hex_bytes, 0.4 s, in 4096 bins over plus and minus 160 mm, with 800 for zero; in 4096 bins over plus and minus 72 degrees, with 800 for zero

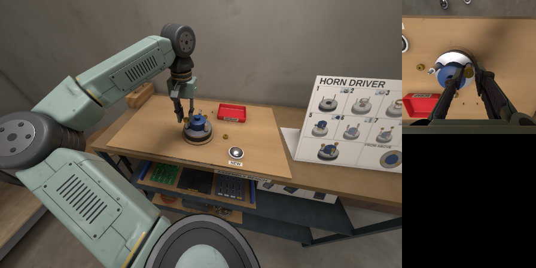R -60 318 416, 0 100 0, -98 0 20, 27. Base. Camera 436, 0 70 71, 100 0 0

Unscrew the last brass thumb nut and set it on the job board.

7FC7F87FF8018008D0C5D800800800
